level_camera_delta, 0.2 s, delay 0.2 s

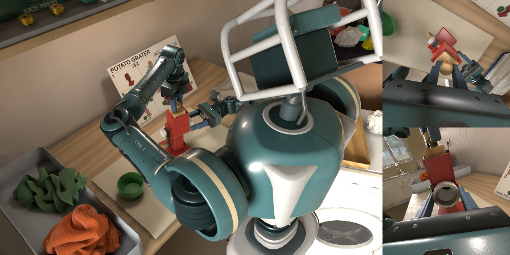R -12 796 862, -86 1 -51, -51 1 86, 58. L -56 680 832, 2 100 6, 50 -6 86, 28. Base. Camera 1753, 0 69 72, 100 0 0

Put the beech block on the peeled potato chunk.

R499500500500500500487 L501506503493500502487 B500500500
